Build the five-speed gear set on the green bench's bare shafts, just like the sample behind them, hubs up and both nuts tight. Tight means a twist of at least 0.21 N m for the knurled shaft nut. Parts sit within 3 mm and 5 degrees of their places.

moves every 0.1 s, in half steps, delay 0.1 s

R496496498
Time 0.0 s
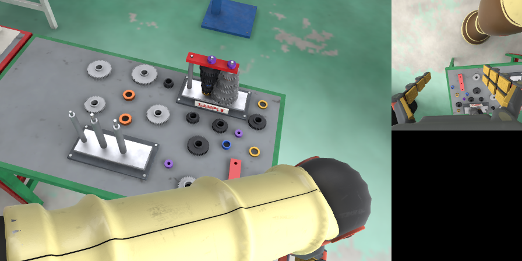C558 R533639275500600501404500530132e439539239

B502497500
B506490500
B511481500
B516471500
R509502499 B520462500
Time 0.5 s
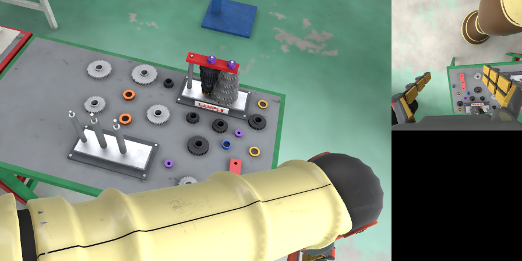C558 R541639277501600501404501530132e449540241

B525455500
B528450500
B530446499
B532443499
B533442500
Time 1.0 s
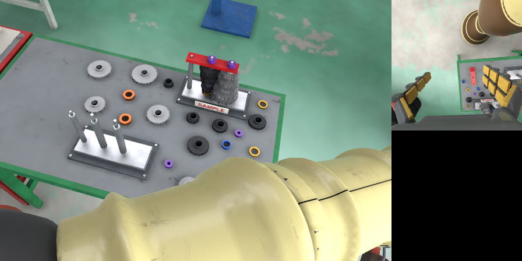C558 R573639283500600501405500530132e480539247

B531443500
B529447500
B527452500
B524458500
B520465500
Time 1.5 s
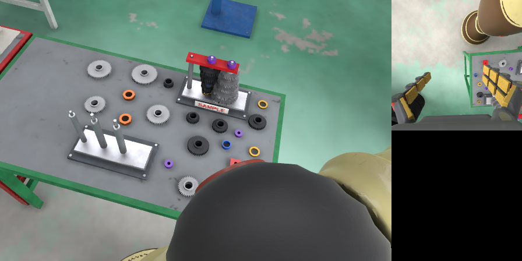C558 R604639290500600501405500530132e510539254

B515474500
B509484500
B503493500
hold
hold
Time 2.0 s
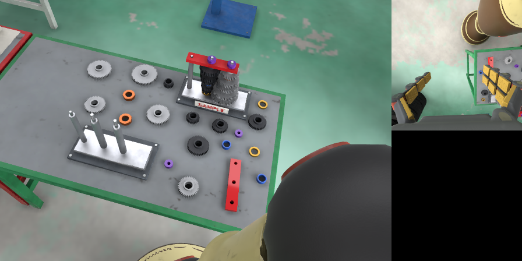C558 R613639292500600501405500530132e518539255

hold
hold
hold
hold
hold
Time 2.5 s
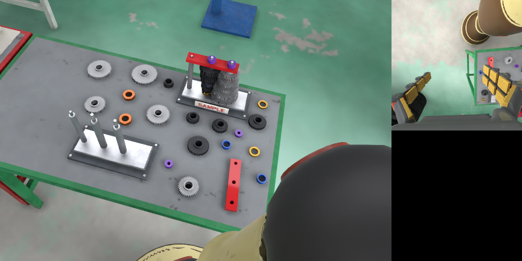C558 R613639292500600501405500530132e520540256

hold
hold
R496504505
R492512513500500500460
R485524525500502500460
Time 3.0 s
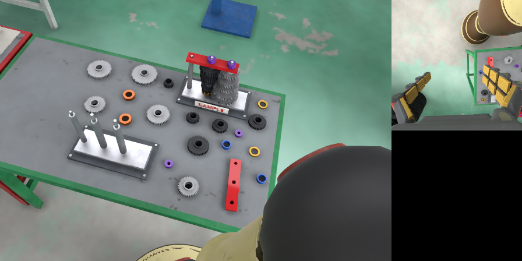C558 R613640292500600501405500530132e519540256

R479534536500502500460
R472548548500502500500
R467558559502504499500
R466566567502504499500
R464570571
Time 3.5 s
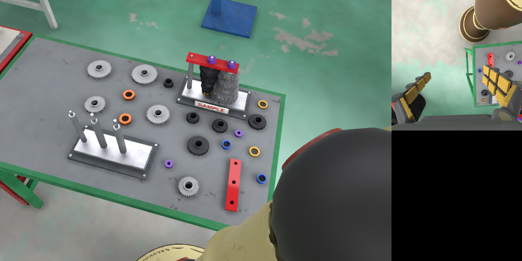C558 R607653306500600500406501533132e522541260

R464572571503504501500
R464570571503504501460
R462572572503504501460
R463572574503504501460
R465572572502504499460
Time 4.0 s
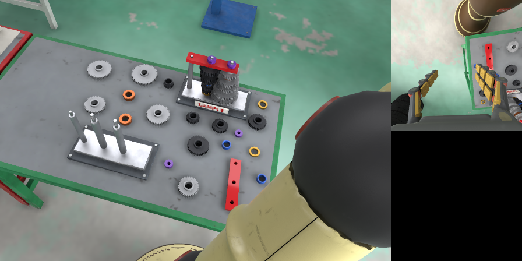C558 R597674326500600499407500536098e529546270

R465570572502504499463
R462572572
R462572572504504499500
R464572571
R465570572503504501500
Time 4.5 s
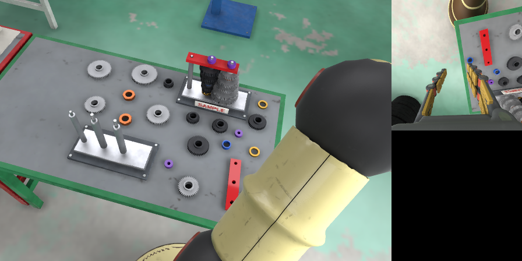C558 R588695347500600499408501540056e536554287

R466570574
R466572574503504501500
R465574572502504499500
R466572571502504499500
R467568569503504501500
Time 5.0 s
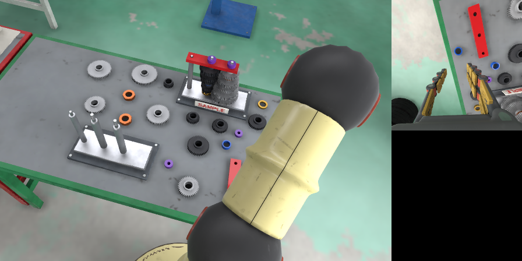C558 R579716367500600499410501543056e540567306

R471562564504504499500
R476552553
R479540541503502501500
R488526528
R492514517
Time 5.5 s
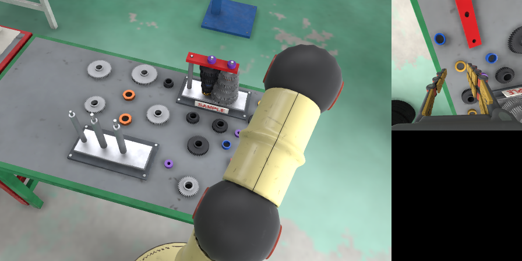C558 R572732383500600499411500546056e540582322

R496504508
hold
hold
hold
hold
hold
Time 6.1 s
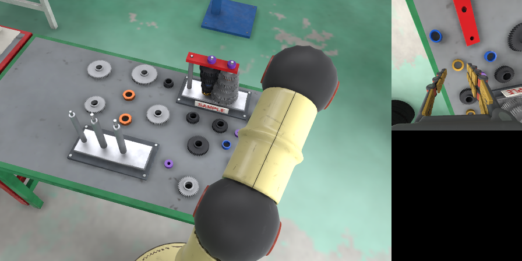C558 R571732384500600500411500546056e540583323

R501494497
hold
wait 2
R498502497
R495508496
R492520496
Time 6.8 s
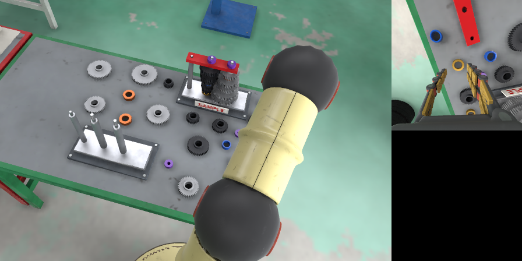C558 R571732384500600500411500546056e540583323

R491530497
R493536497
R499534498
R501524497
R501512497
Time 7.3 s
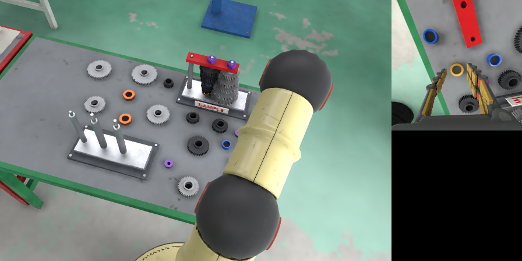C558 R570742384500600500411500546056e541589327

R499504498
hold
hold
R499496498500500500476
hold
hold
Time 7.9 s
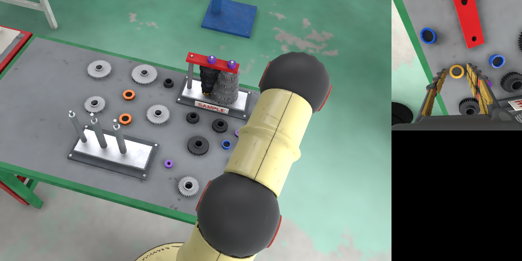C558 R570743384500600500411500546056e541590327

hold
hold
hold
hold
hold
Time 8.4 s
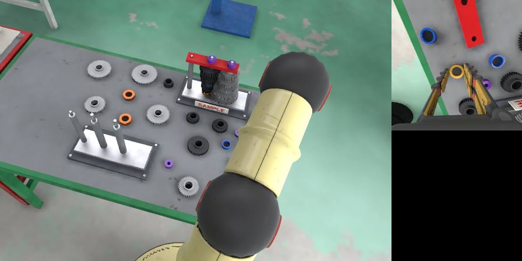C558 R570743384500600500411500546041e541590327

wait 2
R499490498
R493482497
R480470499
R464462498
R450452498500498500500
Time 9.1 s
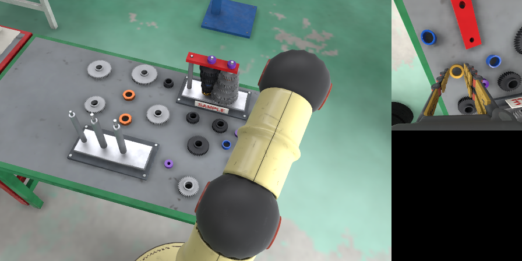C558 R568740384500600500411500546041e540587326

R436446498500496500500
R420444496
R408444497498496501500
R404444498498496501500
R404444498498496501500
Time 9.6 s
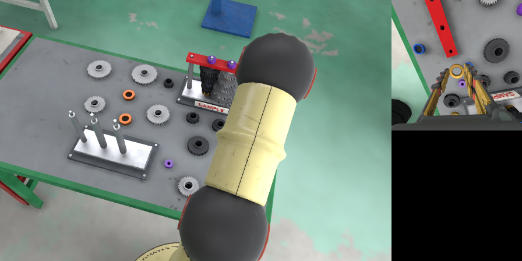C558 R549727384501600501410500543041e527575321

R403446496498496501500
R403446496499496503500
R403446496499496503500
R404444498499496503500
R404444498499494503500
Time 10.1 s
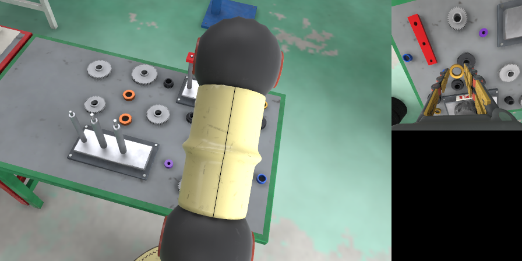C558 R522713384501600500408501540041e511565314

R404446498
R404446498498496501500
R404444498500496500500
R404444498501496502500
R404444498499496503500
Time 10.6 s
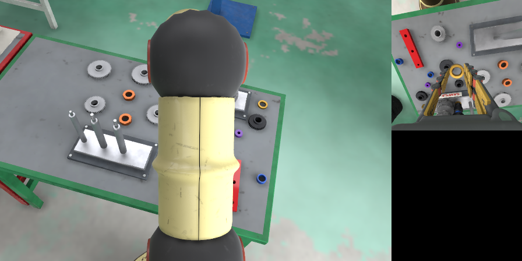C558 R492697384501600500407501536041e496557304

R402446499499494503500
R402446499
R401452497498496501500
R400458498498496501500
R398468499499494503500
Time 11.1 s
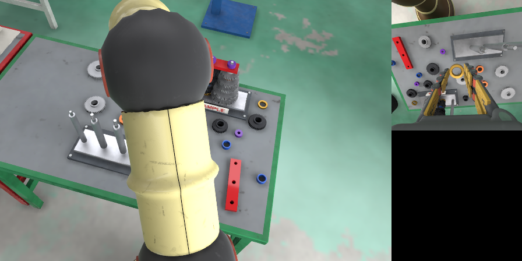C558 R467685383501600500405501532041e488554300

R397478498
R401490497501496502500
R408498497501496502500
R426504497501496502500
R443504498
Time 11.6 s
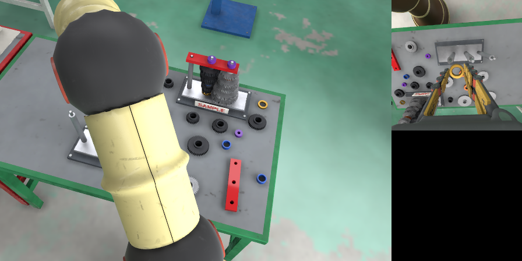C558 R440681383501600500404501528041e477557301

R462504497499498503500
R479502497
R491500497
hold
hold
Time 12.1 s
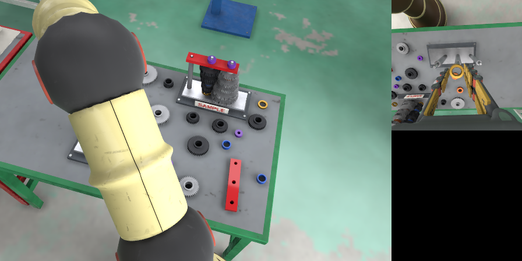C558 R430683384500600500404500526041e472559303

hold
hold
hold
R503496498
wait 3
R498502494
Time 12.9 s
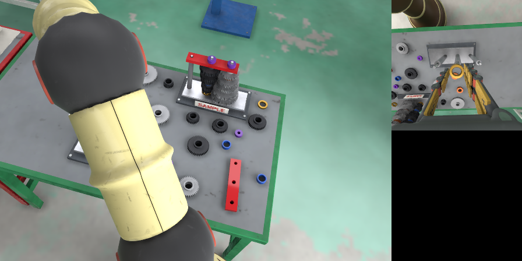C558 R430682384500600500404500527041e473559303

R496514491
R496532491
R496548491
R500558493
R502558496496500501500
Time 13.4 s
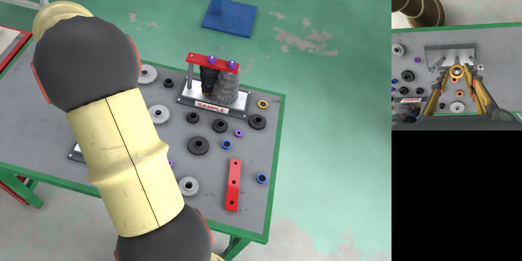C558 R428692382500600500404500527041e471561306

R503556498489500502500
R504556499482500505500
R503556501477500509500
R503556501474500508500
R504556499472500509500
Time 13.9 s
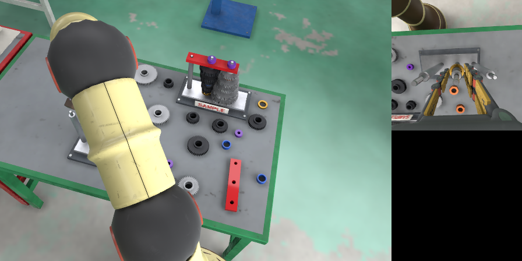C558 R429708383496599484404500526041e468572318

R504558499474500508500
R503564498482500505500
R502568496491500501500
R504566495
R504560495503500501500
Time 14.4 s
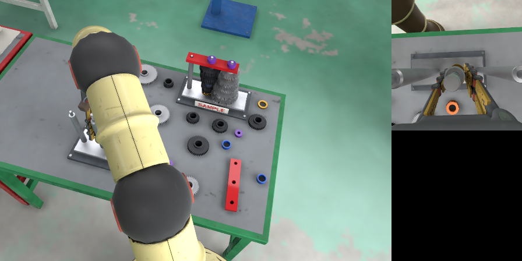C558 R429728384491594467404500526041e466592334

R504540495
R504520495502500499515
R502506496
R502500496
hold
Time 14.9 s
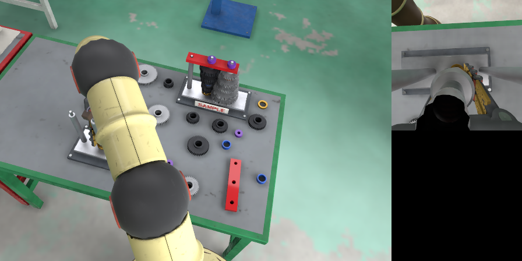C558 R429735384491595469404500526041e465596335

hold
hold
R501496497
hold
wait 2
R503484498
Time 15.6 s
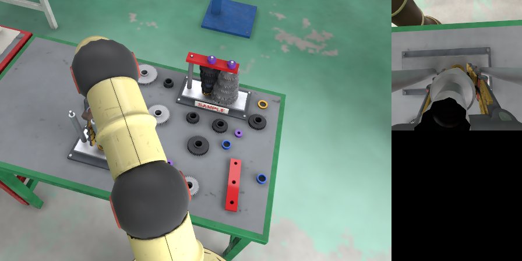C558 R429735384492595469404500526056e465596335

R502468499
R501442497
R502422496
R502402499
R502390499
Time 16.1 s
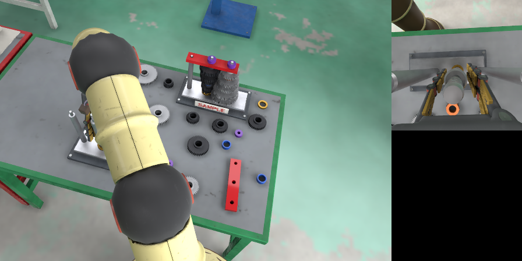C558 R429724383491595469404500526056e466588332

R502386499
R503386501
R509388503
R521396505
R540416512502500499500
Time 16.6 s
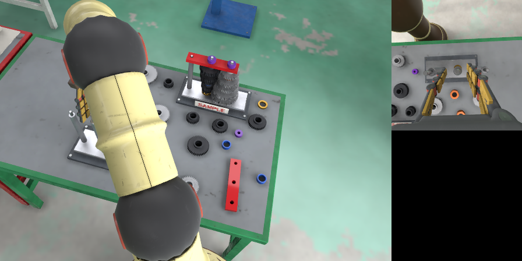C558 R430694384491595469404500526056e471573322

R560438520
R578464526503500498500
R590486533503498498500
R599500535506498498500
R601504535506500498500
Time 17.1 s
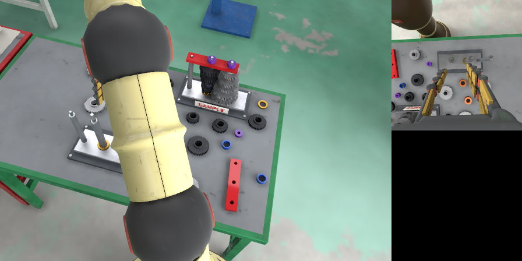C558 R447681390492596472403500526056e480567319

R603506534506500498500
R601506535508498497500
R601506535507498495500
R601506535507500495500
R601508535508500497500
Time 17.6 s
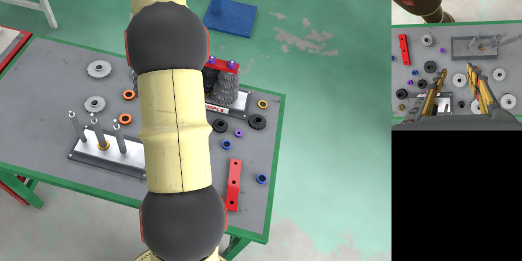C558 R475683401494597477403500525056e492568323

R601508535508498497500
R601506535508498497500
R601506535508500497500
R601506535508500497500
R601506535506498498500
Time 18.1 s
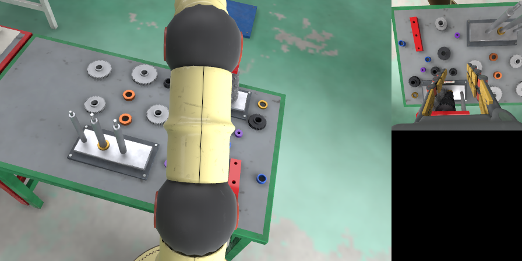C558 R503686411495598483403500525056e504572327

R601506535506498498500
R601508535508500497500
R601508535508500497500
R601506535508500497500
R601506535508500497500
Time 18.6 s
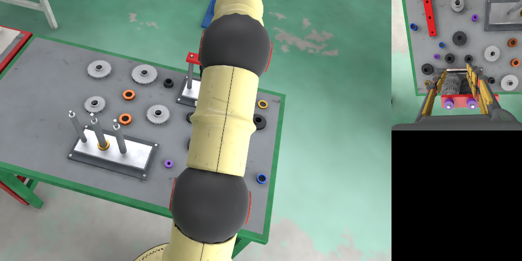C558 R534689422497599489403499524056e519581334

R601510535508500497500
R599514535508498497500
R593522533508498497500
R582540529508500497500
R573558525
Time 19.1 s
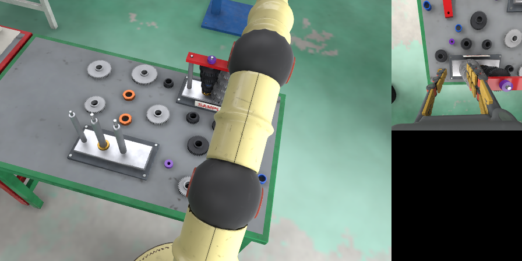C558 R559693431498600494403499523056e530591339

R561578522505500497500
R552590520
R549594515506500498500
R546592515
R541582513506500498500
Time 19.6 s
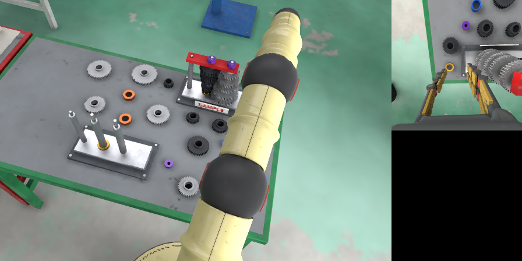C558 R576715438499600497403500524056e540611346

R534572511
R522548507
R511528502
R503510501
hold
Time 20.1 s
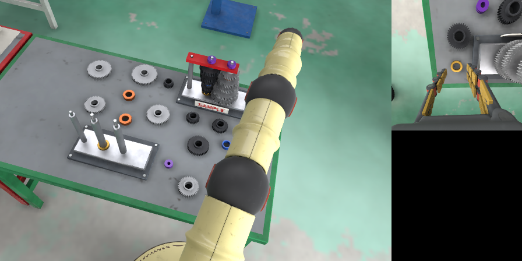C558 R585732441500600499403500524056e545628349

hold
hold
hold
hold
hold
R497496495
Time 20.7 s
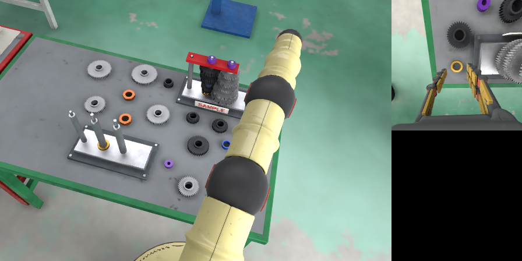C558 R585733441500600500403500524056e545628349

hold
hold
hold
R499504496
R499510496
R499520496
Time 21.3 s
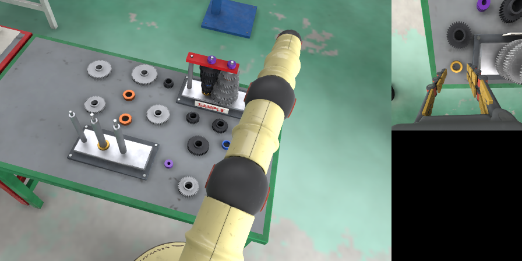C558 R585734441500600500403500524056e545628349

R499526496
R499532496
R499530496
R499522496
R498512497
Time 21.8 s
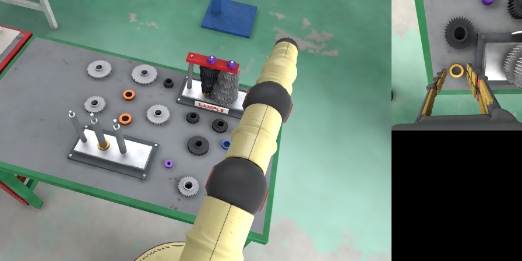C558 R585742441500600499403500524056e546634350

hold
hold
R499494496502498499477
hold
R499496496500500500500
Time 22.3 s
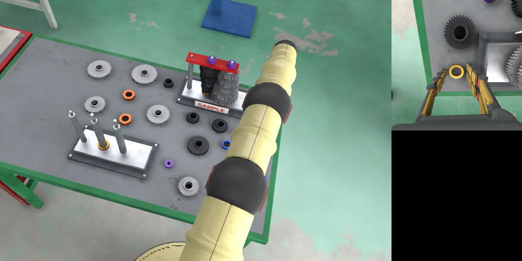C558 R585743441500600500403500523056e545635350

hold
hold
hold
hold
hold
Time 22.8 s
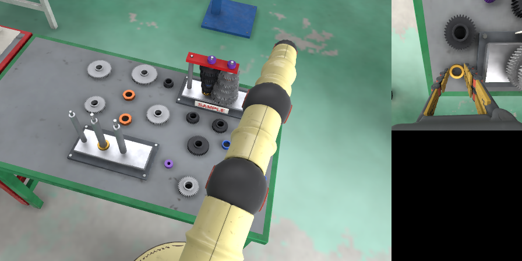C558 R585744441500600500403500523041e546635350

hold
hold
R497486495500500500490
R493472493
R486452490
R477434487
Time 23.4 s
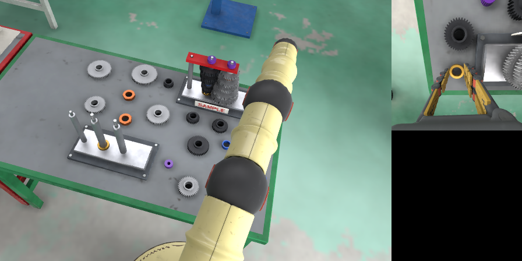C558 R583739440500600500403500523041e545629349

R466418482
R455408477
R449402474
R448402473
R444408471
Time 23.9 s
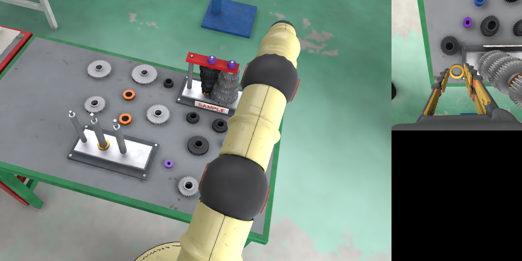C558 R573718435501600501403501523040e539608344

R437416468498502501500
R429430464
R421444462
R412460456
R405472453
